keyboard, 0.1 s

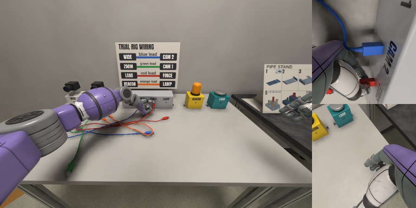R 347 149 213, -66 75 5, 62 50 60, 96, tips 15 -12 123, 21 106 124, 4 106 125, -13 107 122. L -20 341 555, 79 11 61, 7 -99 9, 1, tips 12 -36 123, 16 -58 127, 7 -46 62, -10 -43 56. Base. Camera 391, 0 52 85, 100 0 0

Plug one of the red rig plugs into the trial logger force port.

L> a1 z2 index 0 -1 0
